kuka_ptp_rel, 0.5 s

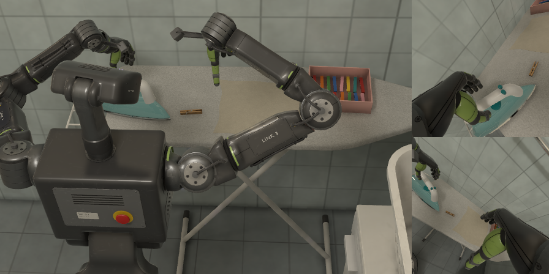R joints 144 65 -92 122 -77 98 -122, 345 -251 1230, 0 0 -100, 100 0 0, 96, tips 15 -12 123, 21 106 124, 4 106 125, -13 107 122, -28 104 102. L joints 80 28 -61 96 60 -85 36, 552 66 1050, 0 0 -100, -91 40 0, 56, tips 15 -11 124, 21 -82 125, 4 -82 125, -12 -83 122, -28 -84 109. Torso joints 409. Camera -913 -367 2268, 69 9 -72, 8 -100 -5

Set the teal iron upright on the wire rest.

L: PTP_REL {A1 -4.83, A2 1.08, A3 -1.62, A4 1.60, A5 -3.77, A6 3.72, A7 0.74}
